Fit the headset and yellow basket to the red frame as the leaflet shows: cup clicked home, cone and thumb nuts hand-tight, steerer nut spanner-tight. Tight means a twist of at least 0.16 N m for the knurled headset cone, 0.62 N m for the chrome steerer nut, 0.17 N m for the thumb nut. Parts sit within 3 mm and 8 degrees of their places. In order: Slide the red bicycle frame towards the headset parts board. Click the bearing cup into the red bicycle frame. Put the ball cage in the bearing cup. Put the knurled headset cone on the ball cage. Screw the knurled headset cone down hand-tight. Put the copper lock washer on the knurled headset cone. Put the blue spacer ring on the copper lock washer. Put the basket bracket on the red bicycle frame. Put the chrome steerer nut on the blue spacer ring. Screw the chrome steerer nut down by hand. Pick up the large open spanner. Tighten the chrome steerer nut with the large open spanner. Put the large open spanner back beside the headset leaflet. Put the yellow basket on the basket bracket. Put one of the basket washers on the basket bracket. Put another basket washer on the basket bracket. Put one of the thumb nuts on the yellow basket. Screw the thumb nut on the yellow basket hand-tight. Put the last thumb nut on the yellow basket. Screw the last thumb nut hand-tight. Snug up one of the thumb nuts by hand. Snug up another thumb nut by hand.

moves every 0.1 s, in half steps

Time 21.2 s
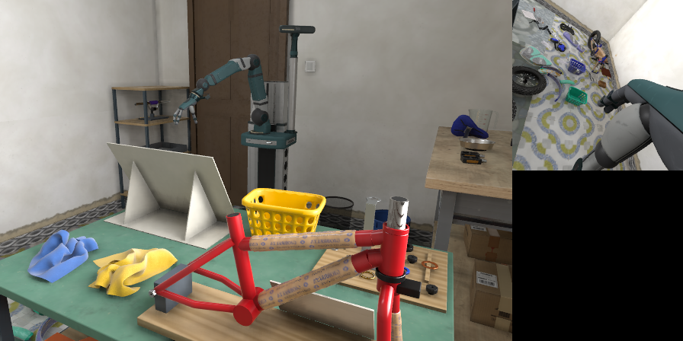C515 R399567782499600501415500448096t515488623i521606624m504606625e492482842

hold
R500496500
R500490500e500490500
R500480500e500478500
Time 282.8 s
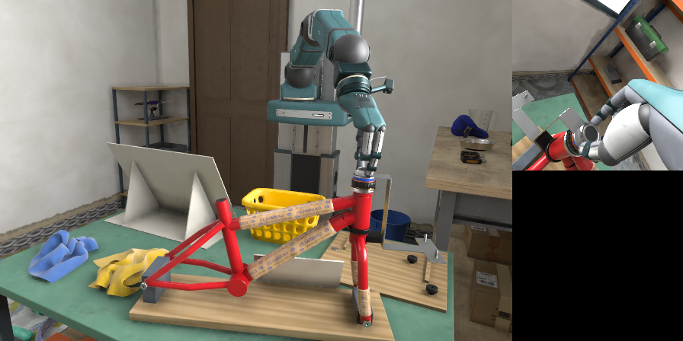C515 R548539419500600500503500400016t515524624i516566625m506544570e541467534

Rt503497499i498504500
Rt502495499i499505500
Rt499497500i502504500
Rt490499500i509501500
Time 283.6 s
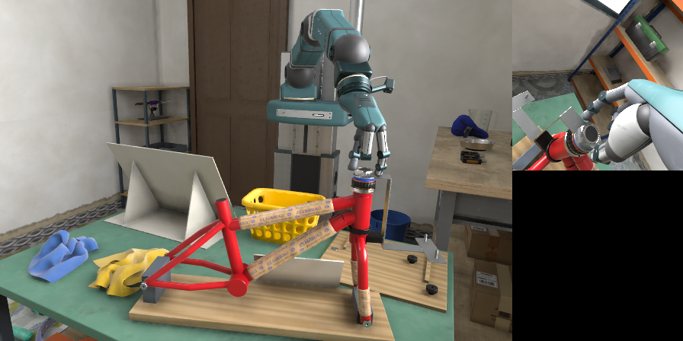C515 R548539419500600500503500400011t496527624i533563625m506544570e541467534

Rt508514500i494486497
Rt512514499i492486496
Rt513509500i493490497
Rt513508499i492490496
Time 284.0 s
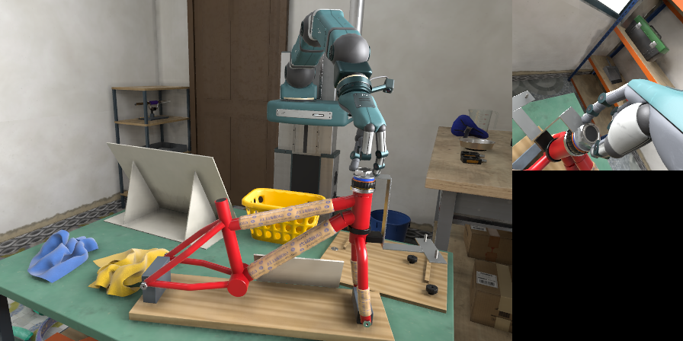C515 R548539419500600500503500400006t499531624i531560626m506544570e541467534

Rt514508499i492490496
Rt514509498i491490495
Rt515510497i492490495
Rt515512496i492489495
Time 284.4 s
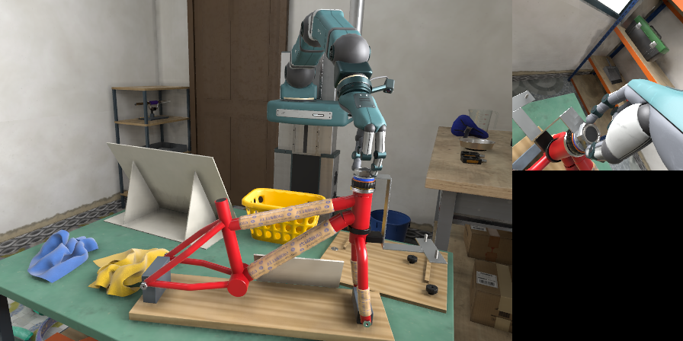C515 R548539419500600500503500400013t505526624i524564625m506544570e541467534

Rt514513496i493488495
Rt513514496i494487496
Rt511515496
Rt506498500i498502500
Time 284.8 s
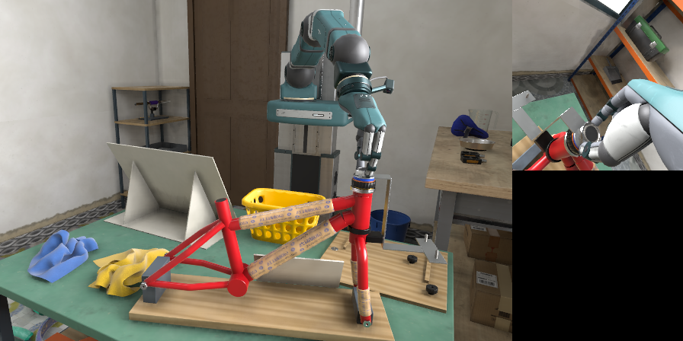C515 R548539419500600500503500400016t514524624i515566625m506544570e541467534

Rt504495500i499505500
R500498500500500500500t502495500
R498500500t494498500i506503500
Rt485502500i513498500
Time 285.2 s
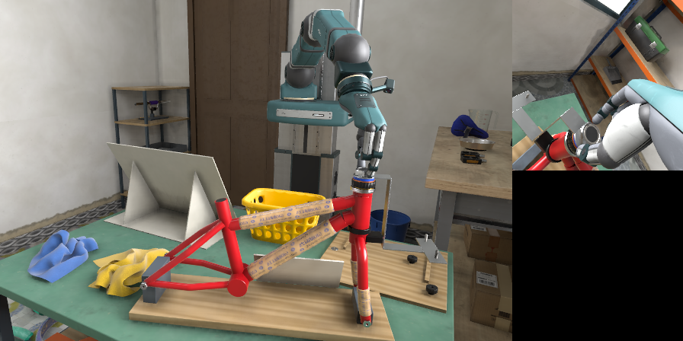C515 R548539419500600500503500400023t513519624i518571625m506544570e541467534

Rt481507500i518493500
Rt485510500i513491500
Rt495511500i505490499
Rt505513500i496488498
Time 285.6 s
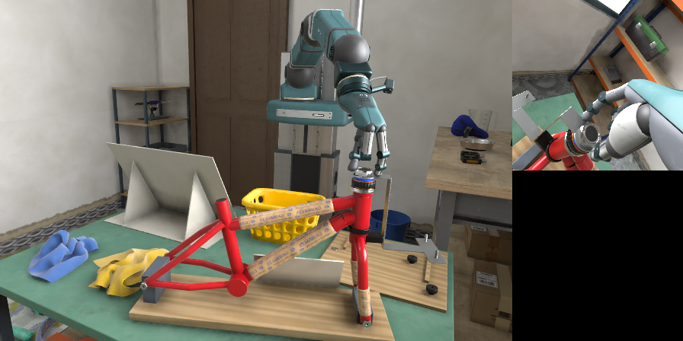C515 R548539419500600500503500400009t497529624i533561625m506544570e541467534

Rt511515499i492486496
Rt513510500
Rt514509499i493489496
Ri492490496
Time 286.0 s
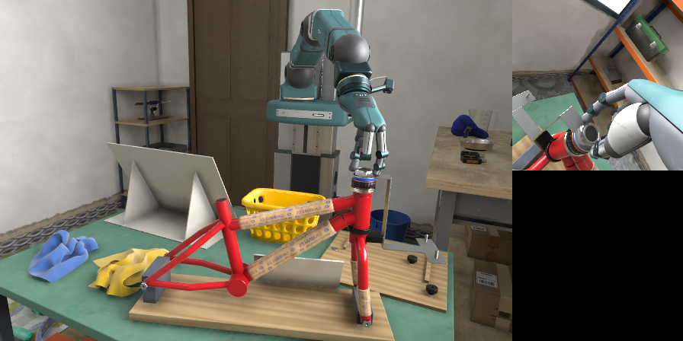C515 R548539419500600500503500400008t499530624i531561625m506544570e541467534

Rt515509498i491490495
Rt516510497i491490495
R498500500500500500500t516511497i491489495
Rt516512497i492488496
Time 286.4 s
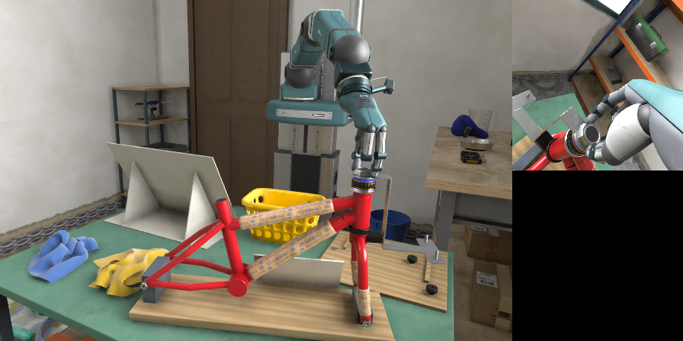C515 R548539419500600500503500400014t505525624i522565625m506544570e541467534

Rt515514497i493487496
Rt514515496
Rt510500500i496501500
Rt509497500i498504500
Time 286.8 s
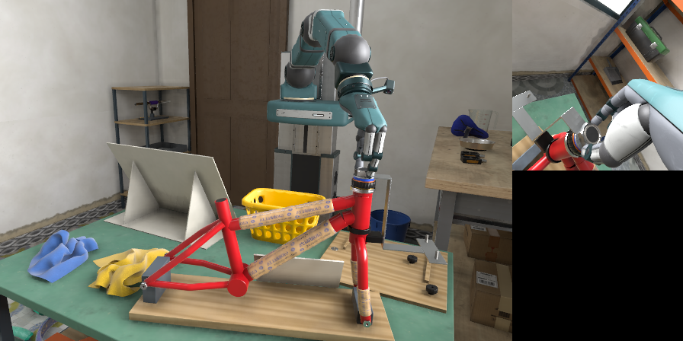C515 R548539419500600500503500400019t511522624i515567626m506544570e541467534

Rt507496500i498505500
Rt500498500i502503500
Rt489501500i510499500
Rt482506500i517494500
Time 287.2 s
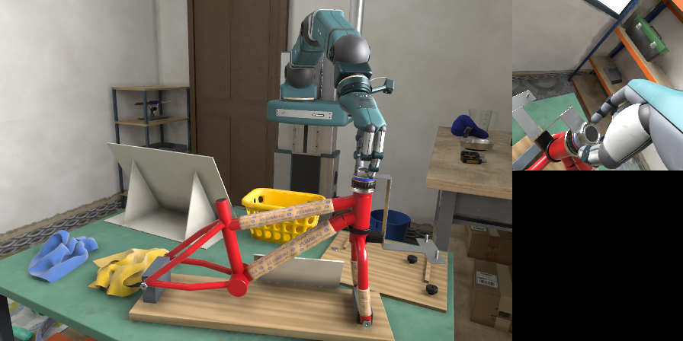C515 R548539419500600500503500400023t509520624i521571626m506544570e541467534

Rt482509500i516492500
Rt491510499i509491499
Rt502512499i500489498
Rt510514499i493486497
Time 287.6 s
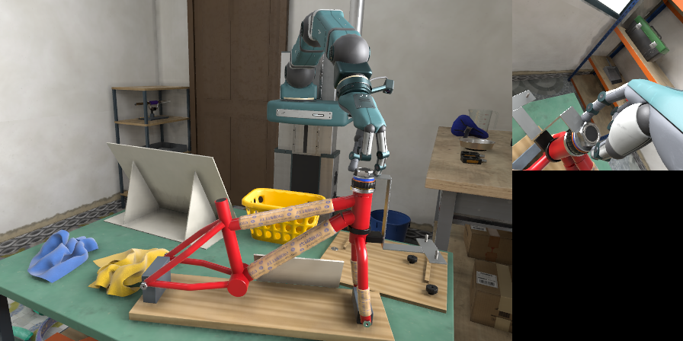C515 R548539419500600500503500400007t498530624i533560625m506544570e541467534

Rt511514499i492486496
Rt512509500i493489497
Rt512509499i492489496
Rt513509498i491490495
Rt514509497i491490495
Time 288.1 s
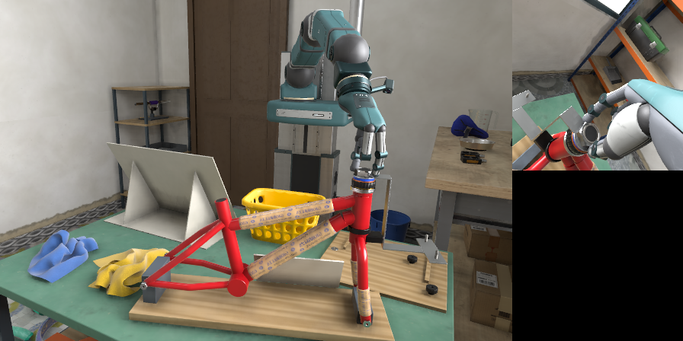C515 R548539419500600500503500400009t501529624i529561626m506544570e541467534

Rt515510497i492490495
Rt515511497i492490496
Rt515513497i493489496
Ri495488496
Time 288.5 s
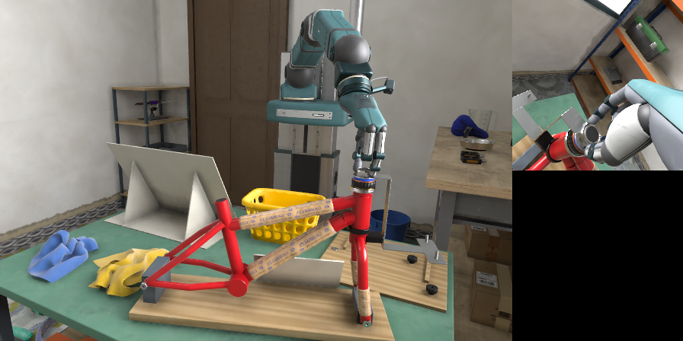C515 R548539419500600500503500400014t506525624i520564625m506544570e541467534

Rt514514496
Rt510497500i497504500
Rt509495500i497506500
Rt505496500i499506500
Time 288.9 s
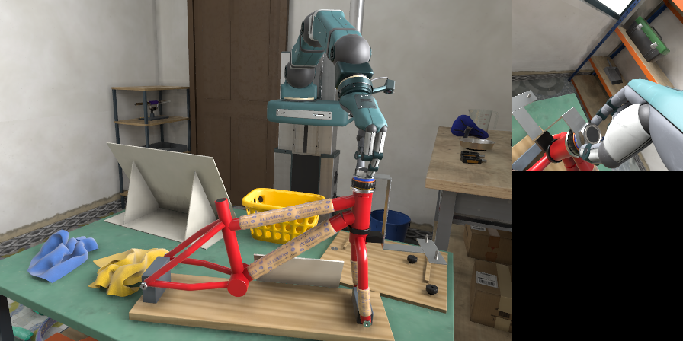C515 R548539419500600500503500400020t514521624i515568625m506544570e541467534

Rt494499500i506502500
Rt485503500i514497500
Rt481508500i517492500
Rt486510500i512491500
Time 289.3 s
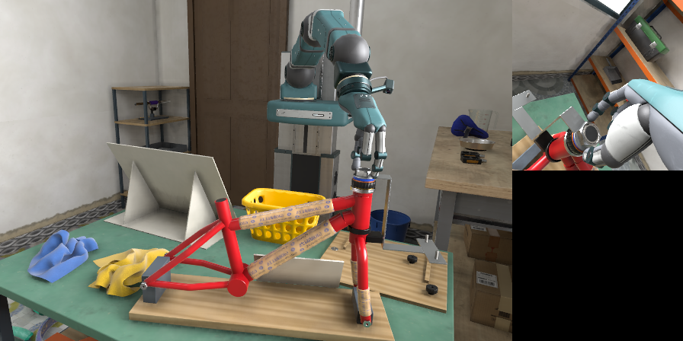C515 R548539419500600500503500400019t502522624i528568626m506544570e541467534

Rt497511500i504490499
Rt507514499i495487497
Rt512515499i492485496
Rt513510500i492488497
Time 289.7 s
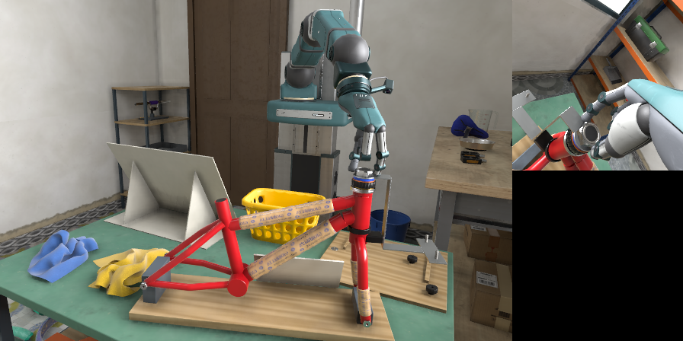C515 R548539419500600500503500400007t498530624i532561625m506544570e541467534

Rt513509499i492489496
Rt513509498i491489495
Rt512510497i491489495
Rt513511497i491489495
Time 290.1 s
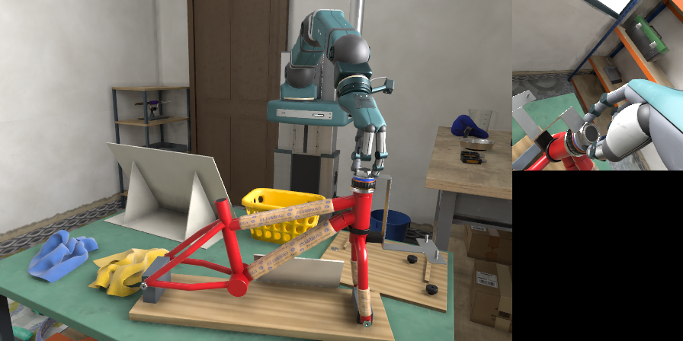C515 R548539419500600500503500400010t503527625i528562625m506544570e541467534

Rt514512497i492489496
Rt514513497i493489496
Rt514514496i495488496
hold
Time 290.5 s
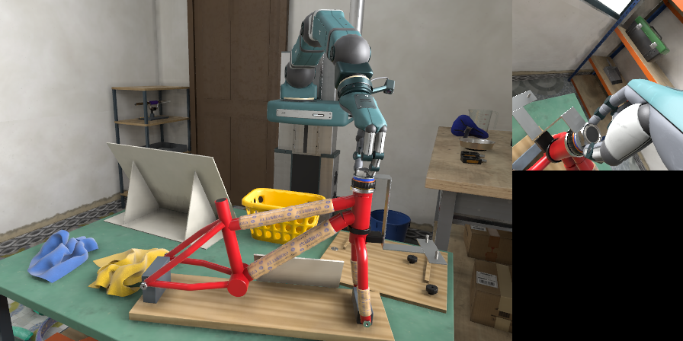C515 R548539419500600500503500400014t508525624i519565625m506544570e541467534

Rt509498500i496503500
Rt509496500i497506500
Rt507496500i497506500
Rt498498500i504503500
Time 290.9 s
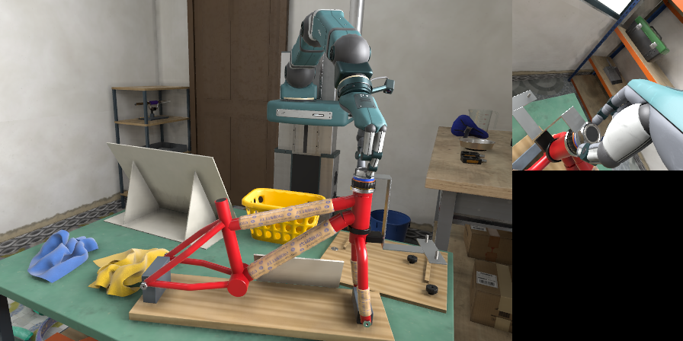C515 R548539419500600500503500400022t516520624i515570625m506544570e541467534

Rt488501500i512499500
Rt481506500i517494500
Rt483509500i515492500
Rt492511500i507490499
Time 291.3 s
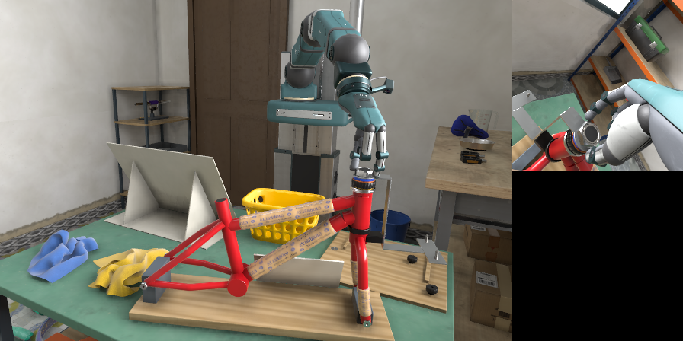C515 R548539419500600500503500400017t499524624i531566626m506544570e541467534

Rt503513500i498488498
Rt510515499i492485496
Rt514510500
Ri492488496
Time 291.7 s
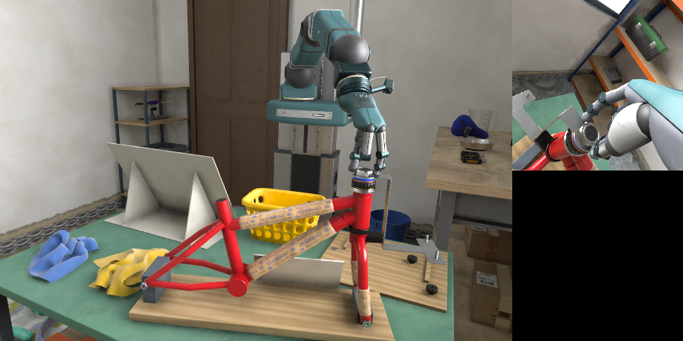C515 R548539419500600500503500400008t498530625i532561625m506544570e541467534

Rt513509499i492489496
Rt512510497i491489495
Rt513511497i491489495
Rt513512496i491489495
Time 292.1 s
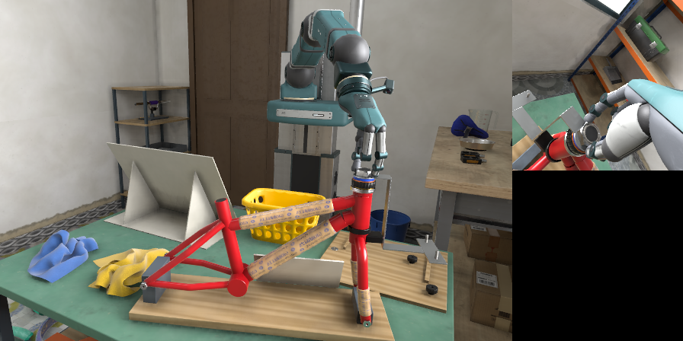C515 R548539419500600500503500400012t504527625i527562625m506544570e541467534

Rt514513496i492489496
Rt514513496i493488496
Rt513514496
Rt509499500i495502500
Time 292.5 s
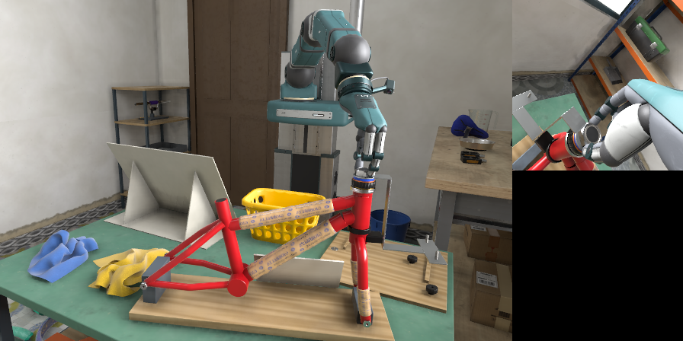C515 R548539419500600500503500400015t509524624i518565625m506544570e541467534

Rt508497500i497504500
Rt507496500i497506500
Rt500497500i501504500
R498500500t491500500i509501500
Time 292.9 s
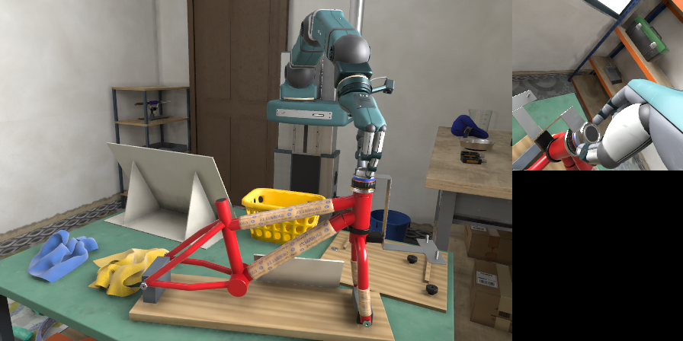C515 R548539419500600500503500400023t516520624i515571625m506544570e541467534

Rt483505500i516496500
Rt482509500i517492500
Rt488510500i510491500
Rt499511500i501489499
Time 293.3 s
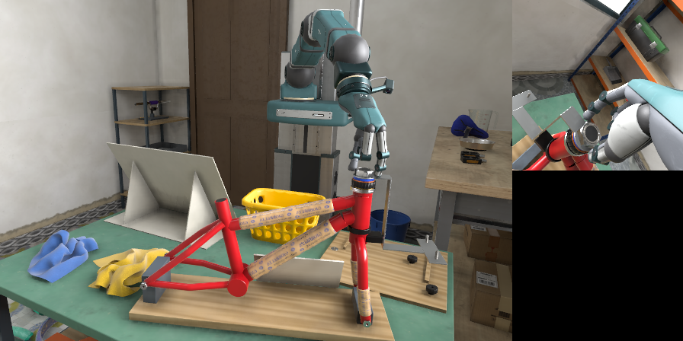C515 R548539419500600500503500400013t497526624i533564626m506544570e541467534

Rt508514499i494486497
Rt512514498i492485495
Rt513510500i492488496
Rt513509500
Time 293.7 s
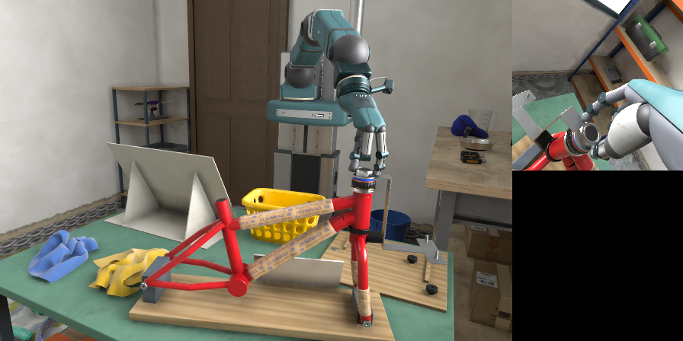C515 R548539419500600500503500400008t499529624i532561626m506544570e541467534

Rt514510498i491489495
Rt513511497i491489495
Rt514511496i491489495
Rt514512496i492489495
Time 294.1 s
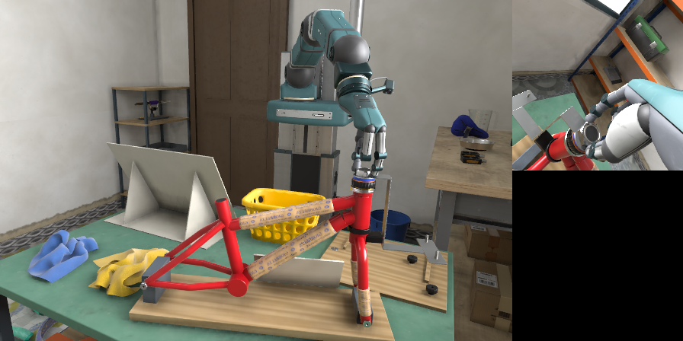C515 R548539419500600500503500400012t505526624i525563625m506544570e541467534

Rt514513496i493488495
Rt513514496i494488496
hold
Rt508498500i496503500
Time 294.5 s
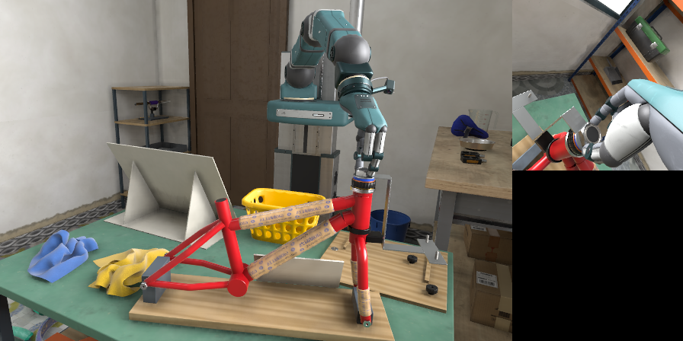C515 R548539419500600500503500400015t509524624i517565625m506544570e541467534

Rt508495500i497506500
Rt505495500
Rt496498500i505503500
Rt486503500i513498500
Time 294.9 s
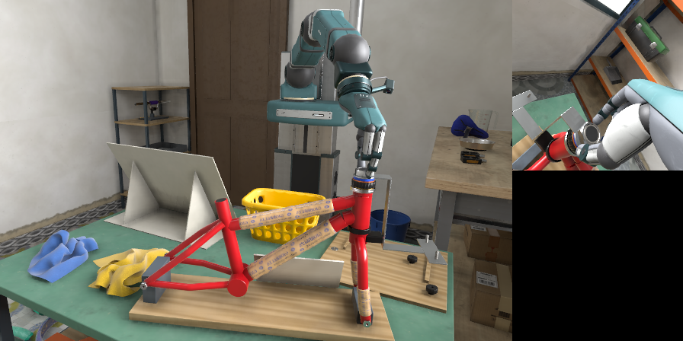C515 R548539419500600500503500400023t515519624i515571625m506544570e541467534

Rt481508500i518493500
Rt485510500i514491500
Rt494511500i505490499
Rt505513500i496487498
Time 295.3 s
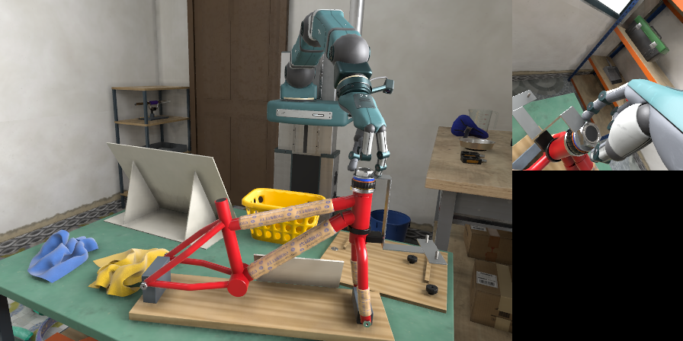C515 R548539419500600500503500400013t497526624i533564626m506544570e541467534

Rt511514499i492485496
Rt513510500i492488497
Rt513510499i492488496
Rt513510499i491489496
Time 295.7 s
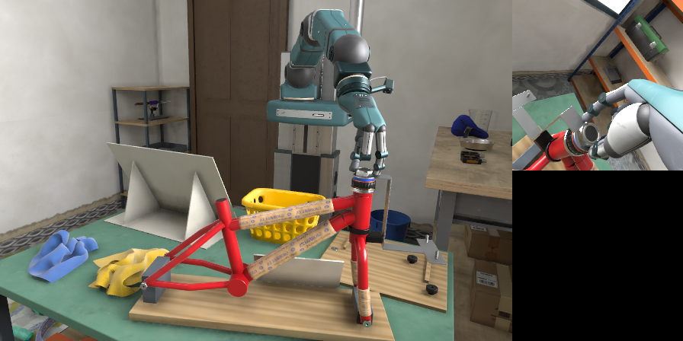C515 R548539419500600500503500400009t501528625i531562626m506544570e541467534

Rt513510498i492489495
Rt513511497i491489495
Rt514512496i492489495
Rt513513496i492488496
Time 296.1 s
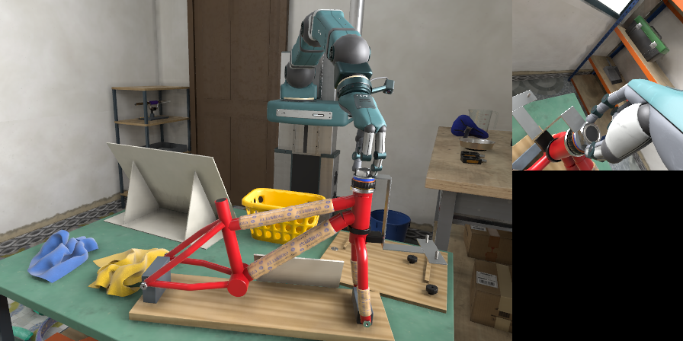C515 R548539419500600500503500400013t506526624i523564625m506544570e541467534

Rt514513496i494488496
Rt513514496
Rt509499500i496502500
Rt508496500i497505500
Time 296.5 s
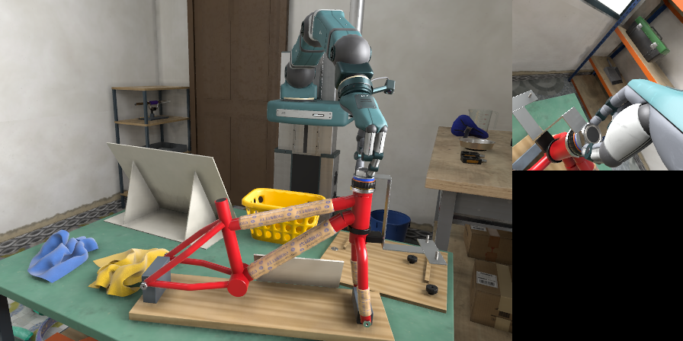C515 R549539419500600500503500400016t511523624i517566626m506544570e541467534

Rt507496500i498506500
Rt499497500i503503500
Rt489501500i510500500
Rt482505500i517495500
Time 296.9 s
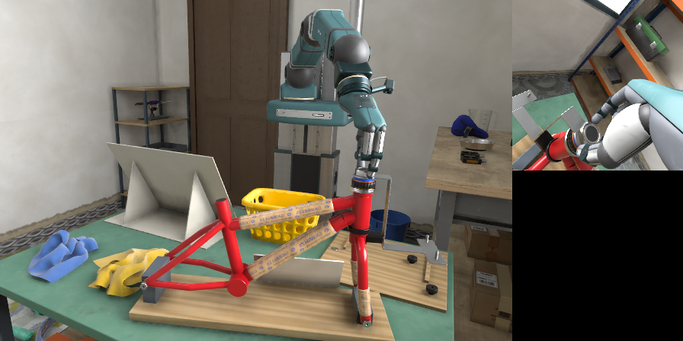C515 R548539419500600500503500400023t513519624i518571626m506544570e541467534

Rt482509500i516492500
Rt490510500i508491499
Rt501512500i499488498
Rt510514499i493486496
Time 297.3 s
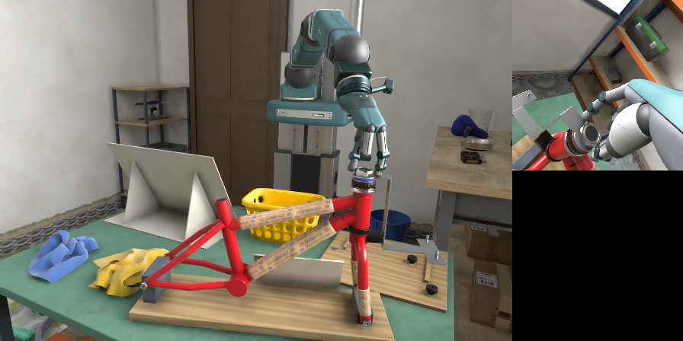C515 R548539419500600500503500400009t497529624i533562625m506544570e541467534

Rt512514499i492485496
Rt513510499i492488496
Rt513510499
Rt513510498i491489495
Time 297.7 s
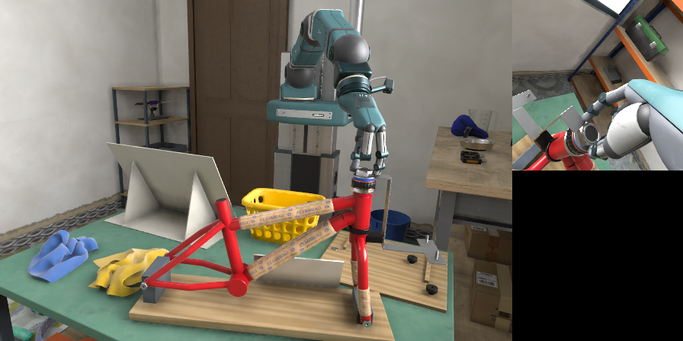C515 R548539419500600500503500400010t501528625i531561626m506544570e541467534

Rt513511497i491489495
Rt514512496i491489495
Rt514512496i491489495
Rt513513496i492488496
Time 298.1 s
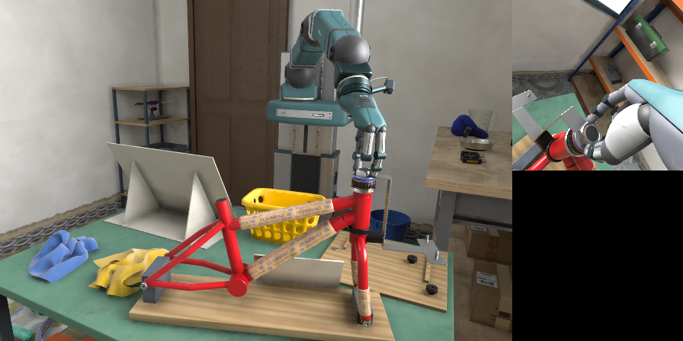C515 R548539419500600500503500400013t507526624i523564625m506544570e541467534

Rt513514496
hold
Rt508509498i499492498
Rt507500500i498500500
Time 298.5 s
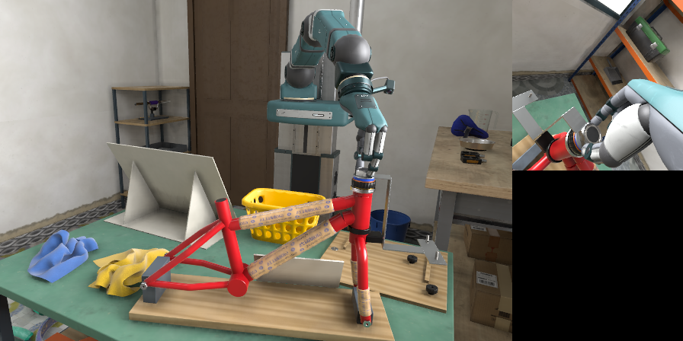C515 R549539419500600500503500400016t510524624i516566625m506544570e541467534

Rt507495500i498506500
hold
Rt503497500
Rt500499500i500501500
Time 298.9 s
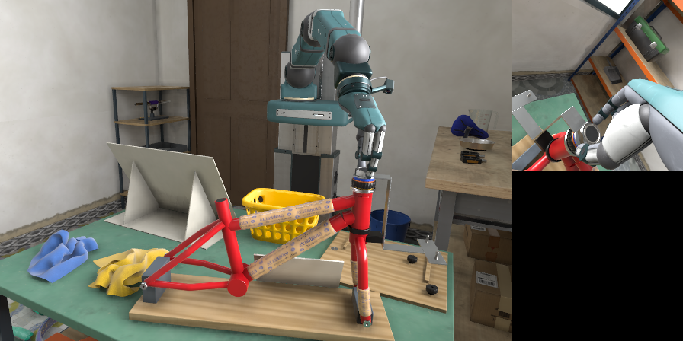C515 R548539419500600500503500400024t516519624i515571625m506544570e541467534

Rt499499500i501500500
Rt500501500i500501500
Rt499501500i500501500m500500502
Ri500502500
Ri500501500m500500502
Rt499504501i500495500m500500503
Rm500500503
Rt500504500
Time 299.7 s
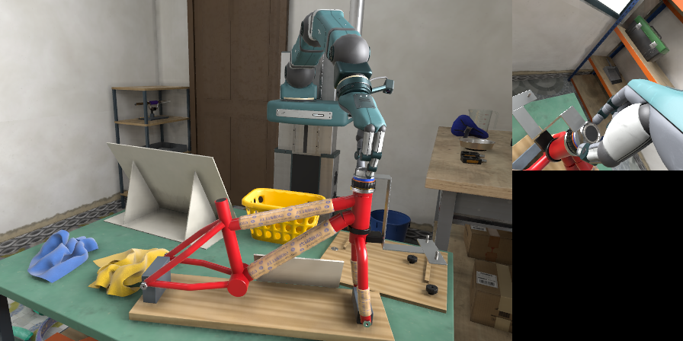C515 R548539419500600500503500400020t515521625i515570626m506544573e541467534

Rt500500499i500494500
Rt501505499i501495499
Rt501511498i501491498m500500497
hold
Rt501507499i501495499m500500497
Rm500500497
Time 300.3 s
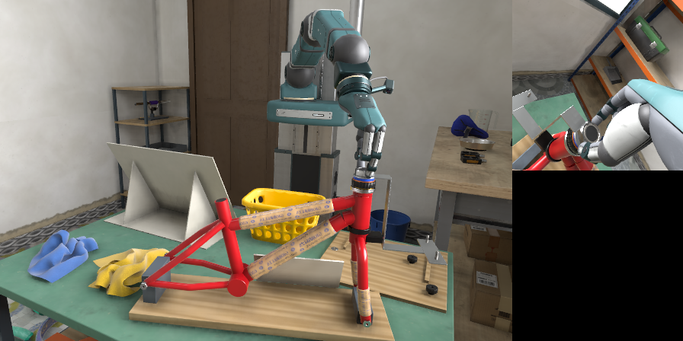C515 R548539419500600500503500400018t515523624i516568626m506544571e541467534

Rm500500497
Rm500500497
hold
Rt501507499i500494498m500500497
Rm500500497
hold
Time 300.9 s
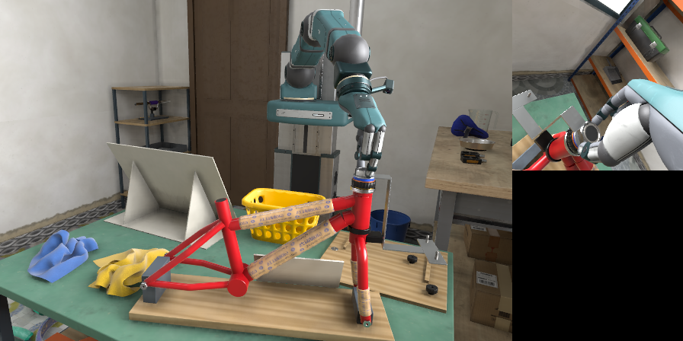C515 R548539419500600500503500400018t515523624i515568625m506544566e541467534

Rt502508499m500501498
hold
Ri501493499
Rt502509498i501492498m500500499
Rt502510498i501490498
Rt502512497i501489497m500500499
Rt502513497i501488497
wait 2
Rt501507498i501493498m500500501
Rt500496500i500504500m500500502
Rt498495500i502505500m500500503
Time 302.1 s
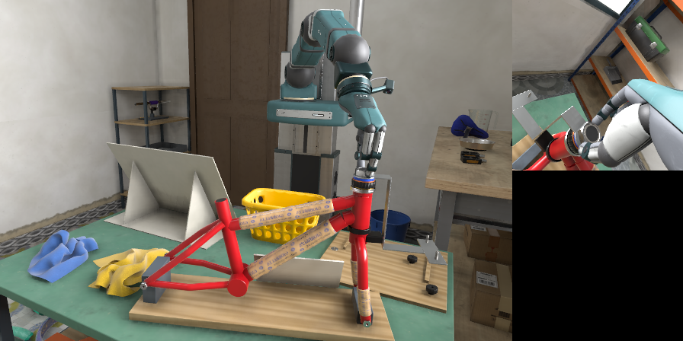C515 R548539419500600500503500400019t514522624i515568625m506545564e541467534

Rt492498500i508503500m500500503
Rt485503500i514497500m500500503
Rt483508500i517492500
Rt488510500i511491500m500500502
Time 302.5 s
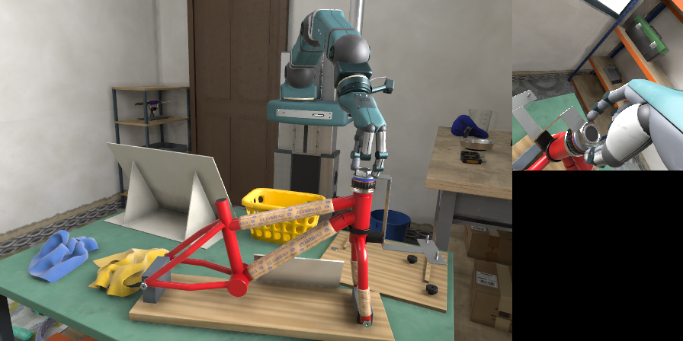C515 R548539419500600500503500400019t500522624i529568625m506545568e541467534

Rt498511500i503490499
Rt507513500i495487498
Rt511514499i492486496m500500501
Rt513510500i492489497
